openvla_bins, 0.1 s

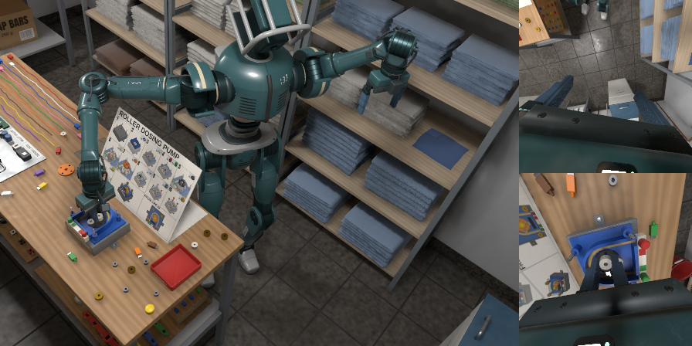R -519 138 1492, -13 68 72, -66 49 -57, 21. L 355 -201 1379, -13 68 72, 91 -21 36, 110. Base. Camera 2206, 12 -68 -72

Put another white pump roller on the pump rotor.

128 129 129 128 128 128 27 128 128 128 128 128 128 255 128 128 128
